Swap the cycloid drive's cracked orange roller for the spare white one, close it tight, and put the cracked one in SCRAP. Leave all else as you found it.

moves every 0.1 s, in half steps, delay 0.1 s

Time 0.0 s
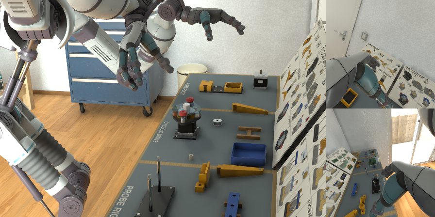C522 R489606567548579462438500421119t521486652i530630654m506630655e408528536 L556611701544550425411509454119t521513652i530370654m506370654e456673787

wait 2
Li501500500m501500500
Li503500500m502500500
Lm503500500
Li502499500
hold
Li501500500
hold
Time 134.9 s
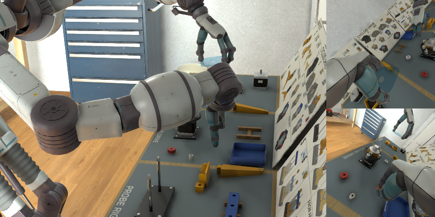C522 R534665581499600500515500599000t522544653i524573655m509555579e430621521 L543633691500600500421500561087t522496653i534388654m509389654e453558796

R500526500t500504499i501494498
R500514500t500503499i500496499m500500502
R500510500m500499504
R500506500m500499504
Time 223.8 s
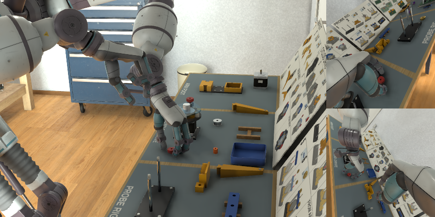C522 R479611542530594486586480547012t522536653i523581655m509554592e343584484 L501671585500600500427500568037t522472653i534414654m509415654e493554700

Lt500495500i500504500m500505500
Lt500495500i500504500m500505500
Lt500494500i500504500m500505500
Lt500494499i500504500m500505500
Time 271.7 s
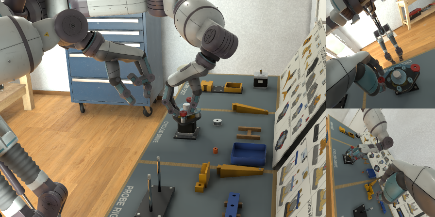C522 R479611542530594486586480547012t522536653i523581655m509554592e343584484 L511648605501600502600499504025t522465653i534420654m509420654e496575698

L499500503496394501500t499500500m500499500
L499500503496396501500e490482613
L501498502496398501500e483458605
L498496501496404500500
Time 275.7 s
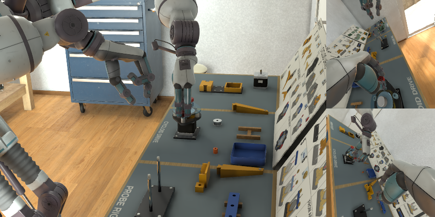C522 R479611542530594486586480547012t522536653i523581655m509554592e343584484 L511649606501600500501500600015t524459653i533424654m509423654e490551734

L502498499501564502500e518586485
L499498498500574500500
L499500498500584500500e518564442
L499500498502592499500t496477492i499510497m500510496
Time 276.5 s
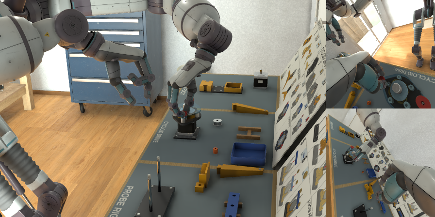C522 R480611542530594486586480547012t522536653i523581655m509554592e343584484 L511649606500600499579501561014t527458653i533423654m509425654e496577721

Lt494480493m500508497
L497498499502498499500t495490497i500504499m500504499
L496498501502492499500t500501500i500499500m500501500
L496498501502488499500m500499500
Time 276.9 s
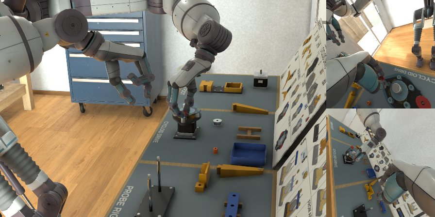C522 R479611542530594486586480547012t522536653i523581655m509554592e343584484 L511649606500600500578500562015t528459653i534423654m508425654e496577721

L498498501502486499500
L498500501500486500500t499499500i500499500m500499500
L501500502500486500500t499500499i500498500m500498499
L500500500500490500500t499504499i500494500m500494499
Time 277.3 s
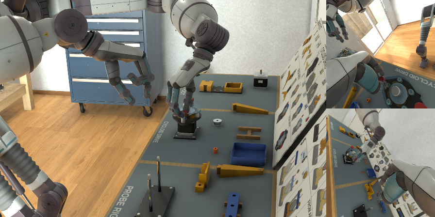C522 R479611542530594486586480547012t522536653i523581655m509554592e343584484 L511649606500600500571500570019t527462653i533422654m508423654e495577724

Lt496510500i500491501m501489500
L500494500500502500500t495511500i500490500m501488500
L501486502500508500500i500494500m500493501
R501500502 L501478502499512498500t498503500i500498500m500498501e501484491
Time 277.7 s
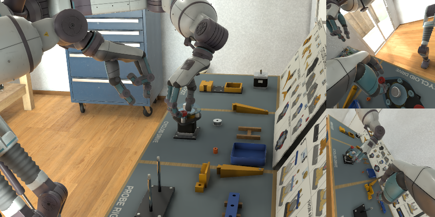C522 R479611542530594486586480547012t522536653i523581655m509554592e343584484 L511648606500600500570500571040t523472653i533412654m509411654e495576725

R503502503 L500472504499514498500
R512508508498494501500 L502466521499506498500t499504500i500497500m500497500
R524516517496488501500 L501468542501494497500i500496500
R542528531496482500500 L505468569498480494500m500497500e481472584
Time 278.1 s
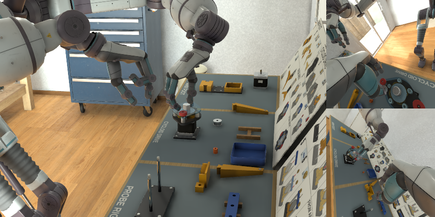C522 R481613543530594486584481550012t522536653i523581655m509554592e345585484 L511641609501600499574499567046t522475653i533409655m509409654e495573725

R558538544494474500500 L507468590497466493500e468468617
R568546553492470501500 L505468603497458493500e455466633
R572548554492468501500 L504470606495456491500e444464633
R574548553492466501500 L505468603495454491500e436470630
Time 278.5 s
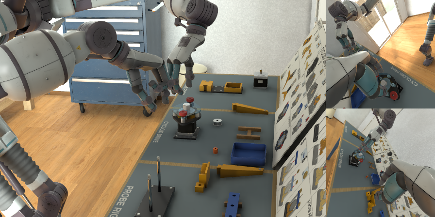C522 R492620552532594487575483564012t522536653i523581655m509554592e361596485 L512635625507600499558497582049t522477653i533407655m509407654e488567748

R572550554492466501500e604550526 L504470604495454491500e429476622
R574550553492466501500e602544531 L504470604495456491500e422480616
R576546552492468501500 L505466603495456491500e419482606
R573552555490468502500 L506472605493456492500e413492602
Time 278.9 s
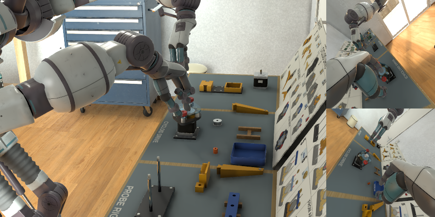C522 R510632565534594491553489584012t522536653i523581655m509554592e384607490 L514627651515599499522498597049t522477653i533407655m509407655e473560776

R573550555492468501500 L506470605493456492500
R567550551492468501500 L504468604490456491500
R560550543492468501500 L505470603490456491500
R545552532492472501500 L505470603490456491500
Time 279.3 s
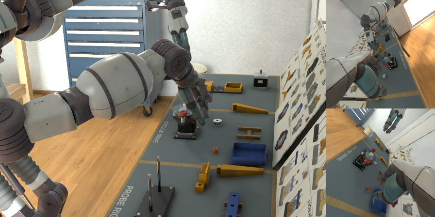C522 R526643576534594493531495595012t522536653i523581655m509554592e405615501 L515621674522598498488504599049t522477653i533407655m509407655e452561798

R527552520494478500500 L505470603488456492500e397536572
R512546508495484498500 L505470601489456489500e398536563
R503536501497488499500 L503470597490458491500
R499524498498492501500 L503476580493466492500
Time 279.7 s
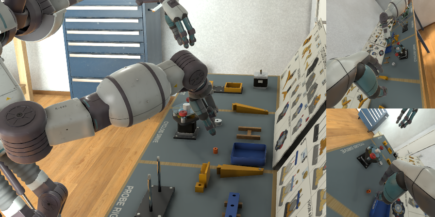C522 R531654580535594495516499599012t522536653i523581655m509554592e414620507 L516614696529596498457515589049t522477653i533407655m509407655e430569814

L503484559495474493500
R502504499 L505490535499484496500
L502496516
L501500504500498500500
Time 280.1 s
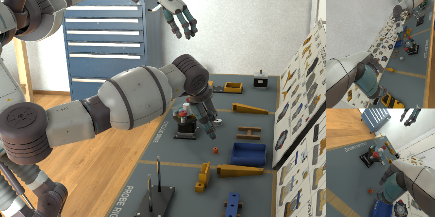C522 R531656580535594495513500599012t522536653i523581655m509554592e414621508 L517611708533594500444520580049t522477653i533407655m509407655e417576819

L500500500
hold
hold
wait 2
L499500498
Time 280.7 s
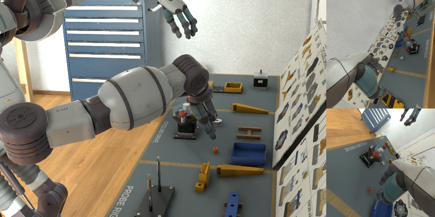C522 R531656580535594495513500599012t522536653i523581655m509554592e414621508 L517611708533594500443520580049t522477653i533407655m509407655e417577820

L499502498
L499502498
hold
hold
hold
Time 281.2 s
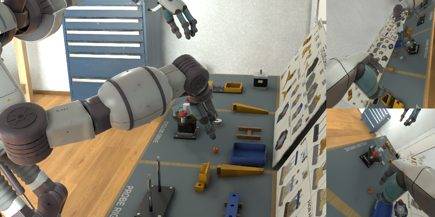C522 R531656580535594495513500599012t522536653i523581655m509554592e414621508 L517611708533594500443520580049t522477653i533407655m509407655e417577820

hold
R503502501
R503510501
R505518502
R508528503
R510536503
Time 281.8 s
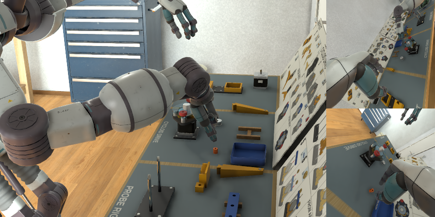C522 R532659580535594495513500599012t522536653i523581655m509554592e414622509 L517611708533594500443520580049t522477653i533407655m509407655e417577820

R510538503
R507532502e500508504
R503526501e498504501
R500522500
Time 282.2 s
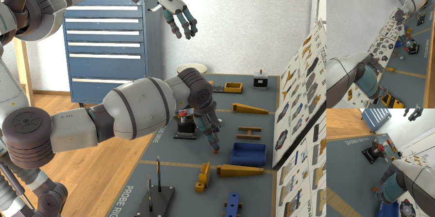C522 R534666581535594495513500599012t522536653i523581655m509554592e415625511 L517611708533594500443520580049t522477653i533407655m509407655e417576820

R500522500
R501518502
R501514502
R500510500
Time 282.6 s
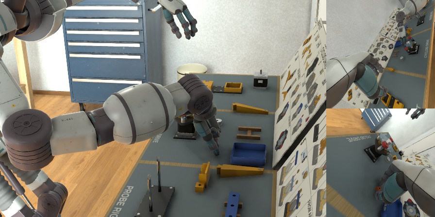C522 R534671581535594495513500599011t522536653i523580655m509554592e415626511 L517611708533594500443520580049t522477653i533407655m509407655e417577820

R499508498
hold
Ri500501499
hold
Ri500501500
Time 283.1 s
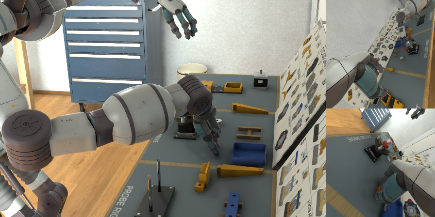C522 R534671581535594496513500599012t522536653i523581655m509554593e414627511 L517611708533594500443520580049t522477653i533407655m509407655e417577820

Ri500501500
Rt500504500i500497500m500500499
Rt501506499i501494499m500499496
hold
R497504497t500503499m500500496
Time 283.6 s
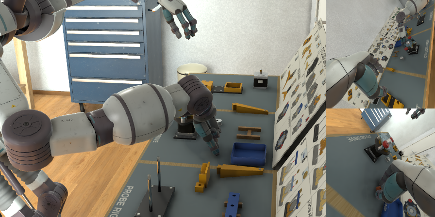C522 R534671581535594496513500599006t522540652i523579654m509554590e414627511 L517611708533594500443520580049t522477653i533407655m509407655e417577820

R496502495t499494501i499503501m500500503
R497500497t499494501m500500503
Ri499505501
Rm500501502
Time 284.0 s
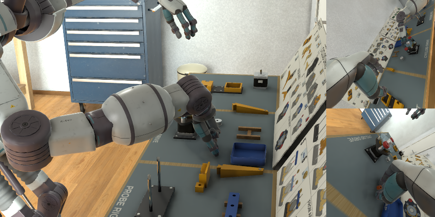C522 R533671580535594496513500599010t521536653i523580655m509553591e414627511 L517611708533594500443520580049t522477653i533407655m509407655e417577820

Rt500502500i500500501
Rt500505500i500496500
Ri500495500
Rt500504500i501493499
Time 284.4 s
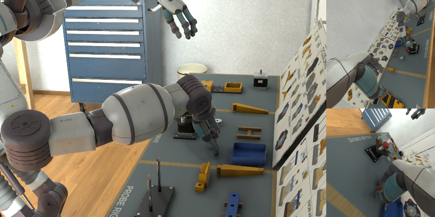C522 R533671581535594495513500599008t521539653i523579655m509554593e414627511 L517611708533594500443520580049t522477653i533407655m509407655e417577820

Rt500503500i501494500
Rt500503500i501494500
Rt500503500i501494500
Rt500499500i500497499
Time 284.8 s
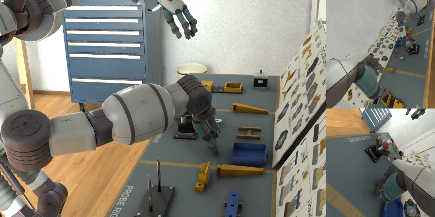C522 R533671581535594496513500599002t521542653i524574656m509554593e414627511 L517611708533594500443520580049t522477653i533407655m509407655e417577820

Rt501503499i501494498m500500498
Rt501507498i501492497m500499496
Ri501493498
Ri501493498m500500496
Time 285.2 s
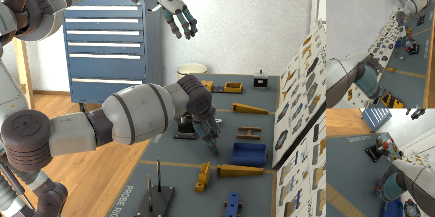C522 R533671581535594496513500599000t521542653i524572655m509554590e414627511 L517611708533594500443520580049t522477653i533407655m509407655e417577820

Rm500500496
Rm500500496
Rt501507498m500500496
hold
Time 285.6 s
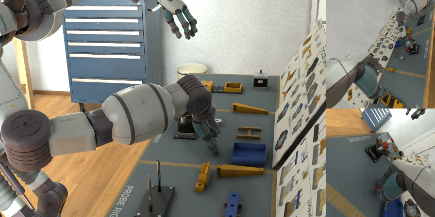C522 R533671581535594495513500599000t521542653i524572655m509554585e414627511 L517611708533594500443520580049t522477653i533407655m509407655e417577820

Rm500500496
hold
hold
R499500498m500501498
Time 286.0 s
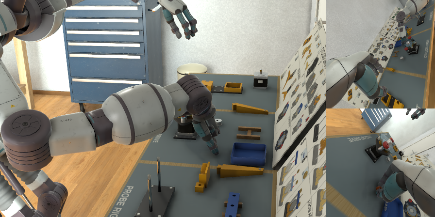C522 R533671581535594495513500599000t522543653i524572655m509554581e414627511 L517611708533594500443520580049t522477653i533407655m509407655e417577820

R499494498
R502484499t500505499i501494498m500502499
R502468499t500503499i500496499m500501501
R502456499m500500503
